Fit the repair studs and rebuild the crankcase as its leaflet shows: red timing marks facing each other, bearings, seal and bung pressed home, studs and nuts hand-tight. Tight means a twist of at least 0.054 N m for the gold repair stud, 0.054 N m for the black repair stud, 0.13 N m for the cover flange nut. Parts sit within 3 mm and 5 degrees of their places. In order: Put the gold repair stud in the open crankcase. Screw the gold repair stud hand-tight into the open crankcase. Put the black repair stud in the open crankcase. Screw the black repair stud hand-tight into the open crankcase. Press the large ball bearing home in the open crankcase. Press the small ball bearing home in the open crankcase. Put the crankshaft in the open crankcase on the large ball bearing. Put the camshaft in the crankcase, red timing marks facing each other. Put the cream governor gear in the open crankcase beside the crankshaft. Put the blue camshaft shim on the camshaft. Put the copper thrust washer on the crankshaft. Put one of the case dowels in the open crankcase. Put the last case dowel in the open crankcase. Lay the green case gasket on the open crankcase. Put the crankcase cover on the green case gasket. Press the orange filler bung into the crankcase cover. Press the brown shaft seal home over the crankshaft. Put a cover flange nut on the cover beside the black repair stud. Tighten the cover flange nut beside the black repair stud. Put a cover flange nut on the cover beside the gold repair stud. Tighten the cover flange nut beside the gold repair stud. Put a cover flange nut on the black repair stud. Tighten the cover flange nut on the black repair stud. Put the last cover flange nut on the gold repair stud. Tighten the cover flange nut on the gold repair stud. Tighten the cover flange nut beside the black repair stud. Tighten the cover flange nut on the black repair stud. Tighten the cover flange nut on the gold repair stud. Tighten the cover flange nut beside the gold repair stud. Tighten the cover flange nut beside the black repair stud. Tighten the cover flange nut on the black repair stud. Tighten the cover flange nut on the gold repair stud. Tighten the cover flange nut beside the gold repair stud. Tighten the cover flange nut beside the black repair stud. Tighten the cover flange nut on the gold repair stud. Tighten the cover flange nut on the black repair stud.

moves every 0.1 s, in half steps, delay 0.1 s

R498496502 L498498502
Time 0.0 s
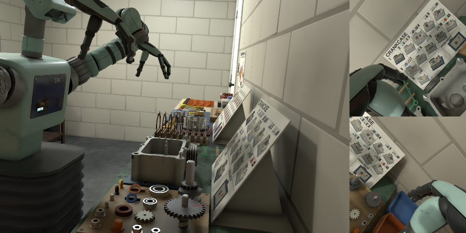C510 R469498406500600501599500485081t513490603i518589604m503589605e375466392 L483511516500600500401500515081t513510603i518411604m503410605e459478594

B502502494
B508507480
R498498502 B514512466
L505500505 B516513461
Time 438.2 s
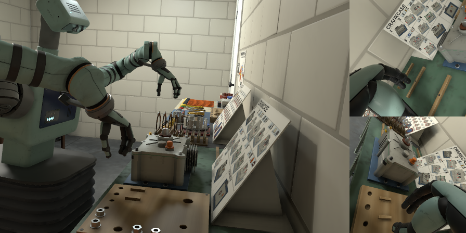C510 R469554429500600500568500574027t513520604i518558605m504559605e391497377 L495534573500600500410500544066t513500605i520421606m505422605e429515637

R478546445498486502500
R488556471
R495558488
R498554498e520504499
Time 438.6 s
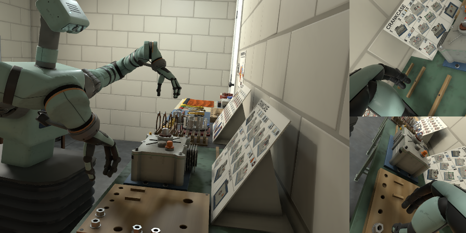C510 R464564416499600501560500580028t512519604i518559605m504560605e385501376 L495534572500600500410500544066t513500605i520421606m505422605e429515637

R498538502e518498501
R498520500
R498508500
hold
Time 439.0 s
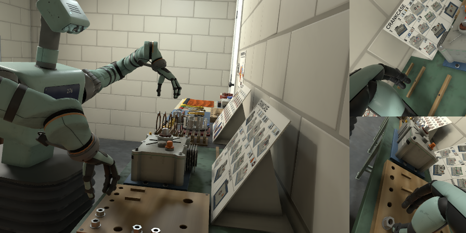C510 R464574416499600500560501580028t512519604i518559605m504560605e388502376 L495534573500600500410500544066t513500605i520421606m505422605e429516637

hold
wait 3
R498496502
hold
R498498502500498500500
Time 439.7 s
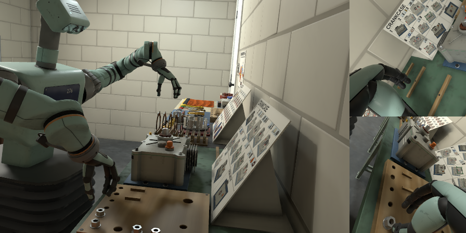C510 R464574416499600500560501580028t512519604i518559605m504560605e388502376 L495534573500600500410500544066t513500605i520421606m505422605e429516637

hold
hold
R498508500500490500500
R496520498500478498500
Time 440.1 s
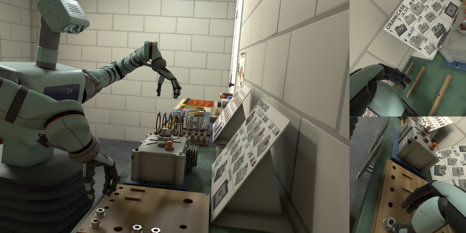C510 R464574416499600500558501581028t512519604i518559605m504560605e389502376 L495534573500600500410500544066t513500605i520421606m505422605e429516637

R498530496500468498500
R498534498502462498500
R498528498500474500500
R498518498500490500500
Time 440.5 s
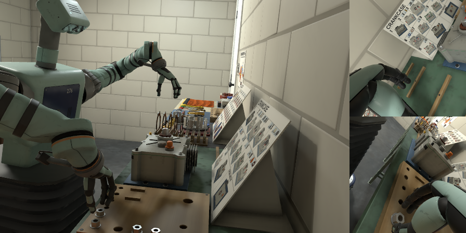C510 R464582416500600501537500593028t512519604i518559605m504560605e395504375 L495534573500600500410500544066t513500605i520421606m505422605e429516637

R498506500
hold
hold
hold
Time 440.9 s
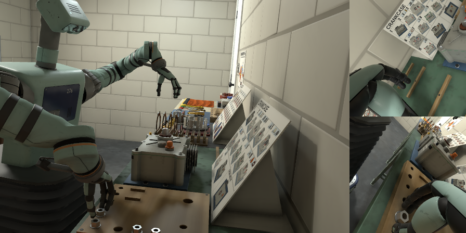C510 R464583415500600501535500594028t512519604i518559605m504560605e397505375 L495534573500600500410500544066t513500605i520421606m505422605e429516637

R500498502
hold
hold
R498498500
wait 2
Rt500503500i500499500m500497500
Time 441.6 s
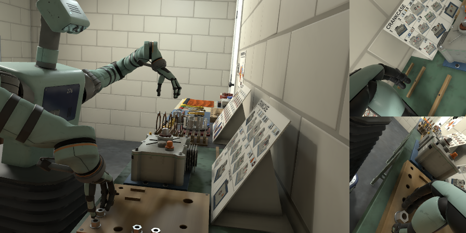C510 R464584416500600501535500594028t512519604i518559605m504560605e397505375 L495534573500600500410500544066t513500605i520421606m505422605e429516637

Rt500506500i500496500m500495500
Rm500495500
Rt500505500i500496500m500495500
Rt500504500i500496500m500495500
Rt500504500i500496500m500495500
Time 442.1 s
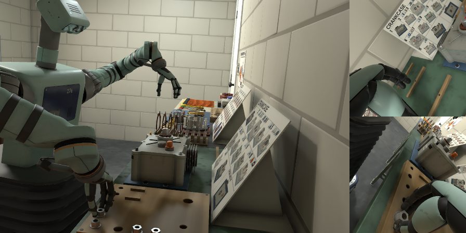C510 R464584416500600501535500594018t513524604i517555605m504554605e397505375 L495534573500600500410500544066t513500605i520421606m505422605e429516637

Rt500502500i500496500m500499500
Rt500499499i500496500
Rt500503499i500499500m500498499
Rt501507498i500499499m500496498
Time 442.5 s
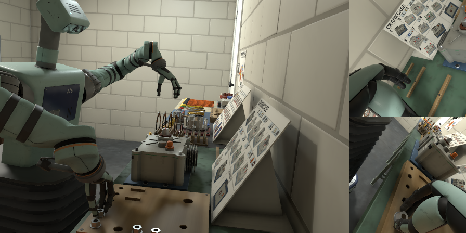C510 R464583416500600500535500594014t513525605i518552605m504552606e397505375 L495534573500600500410500544066t513500605i520421606m505422605e429516637

Rt500506499m500497499
R498494502t500504499
R498492502m500497499
R498486500
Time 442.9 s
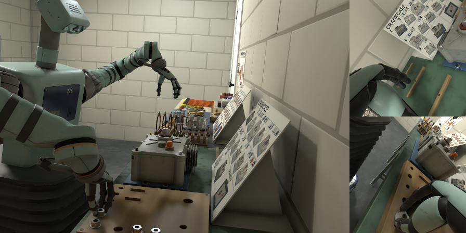C510 R464583416500600501535500594012t513527604i518551605m504552606e397505375 L495534573500600500410500544066t513500605i520421606m505422605e429516637

R498478500i500499500
R498476500
R498478500
R498486500
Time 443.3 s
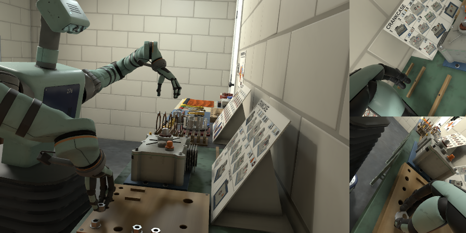C510 R464580416500600500535500593012t513527604i518551605m503552606e396504376 L495534573500600500410500544066t513500605i520421606m505422605e429516637

hold
hold
R498484500
R498466502
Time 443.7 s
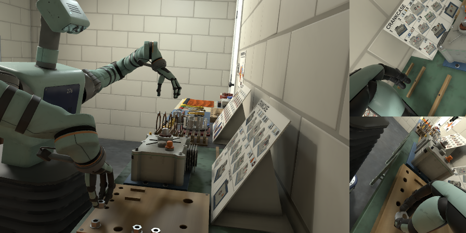C510 R464578416500600500535500593012t513527604i518551605m503552606e395504376 L495534573500600500410500544066t513500605i520421606m505422605e429516637

R498440502
R500418502500496500500
R513408517500488500500e511472509
R529412538500480500500t499504500i500499500m500496499
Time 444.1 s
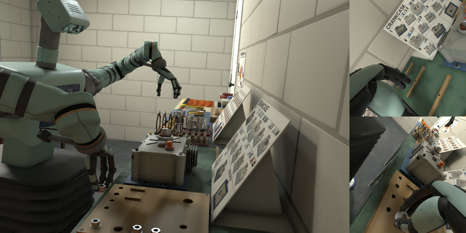C510 R465566416500600500534500594012t513527604i518551605m503552606e392501376 L495534573500600500410500544066t513500605i520421606m505422605e429516637

R546440563500470500500t499505499
R561472578500462500500i500498500e608496525
R566488586500458500500t499506498m500495498e620524528
R564494588500458500500i500498499e619542534
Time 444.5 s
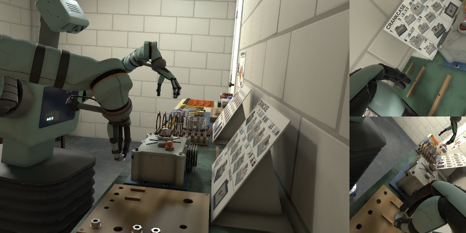C510 R475553428500600500513500599011t513528604i518551605m503552606e408497380 L495534573500600500410500544066t513500605i520421606m505422605e429515637

R562496586500458500500e618556548
R564498584500458498500e616562560
R564500586500458498500e611564577
R562500588500458498500e607564595
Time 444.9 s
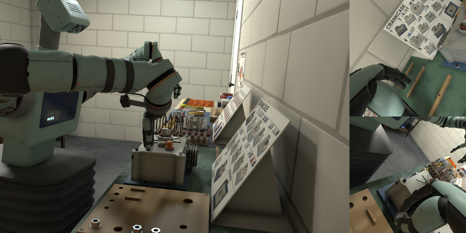C510 R490552447499600499480500598010t513528604i518550604m503551606e434507390 L495534573500600500410500544066t513500605i520421606m505422605e429515637

R564498584500460498500e596564612
R561496576500462498500e581558627
R548506561500470498500e560542618
R533516544500478498500e536526594
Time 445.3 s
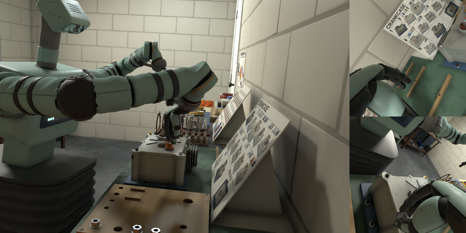C510 R505552466499600500450499587010t513528604i518550604m503551606e456521414 L495534573500600500410500544066t513500605i520421606m505422605e429516637

R515518521498488496500e518518553
R502516504
R498510496500500498500t498505499
hold
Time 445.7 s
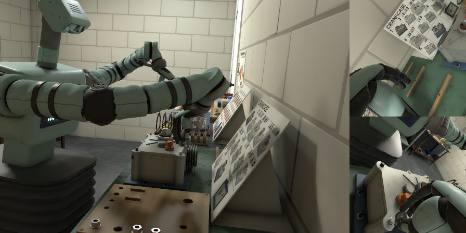C510 R510556472499600499441500581010t513528604i518550604m503551606e461525427 L495534573500600500410500544066t513500605i520421606m505422605e429515637

hold
hold
R496498500
R494502498
